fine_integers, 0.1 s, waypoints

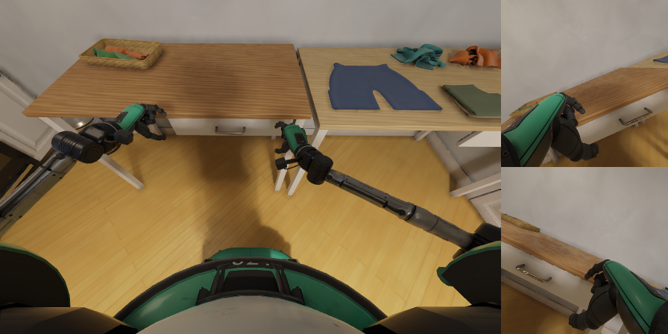R 533 -99 827, 53 35 -77, 82 2 57, 49, tips 15 3 124, 15 91 125, 6 43 74, -10 40 66, -21 39 60. L 520 284 907, 44 -35 -83, -88 -1 -47, 42, tips 15 -8 124, 15 -86 126, 6 -44 74, -10 -40 66, -22 -40 59. Base. Head 0 52. Camera 121 0 1295, 53 0 -85, 0 -100 0
53304,-9915,82744,18456,21024,9644,4925,1500,295,12429,1495,9107,12511,639,4334,7406,-964,3995,6589,-2097,3877,5972,51951,28430,90655,-19750,21462,-8814,4161,1504,-830,12445,1513,-8587,12551,647,-4395,7410,-1010,-4003,6592,-2178,-3956,5910,0,0,0,-11,9063

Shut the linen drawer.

51870,-12466,86825,19179,21534,9494,4772,1506,303,12432,1500,9112,12509,640,4335,7417,-969,3991,6575,-2071,3871,5979,51943,28437,90660,-19752,21459,-8804,4173,1508,-818,12443,1520,-8614,12544,650,-4443,7372,-1024,-4026,6529,-2128,-3959,5874,6,-69,1,153,8945
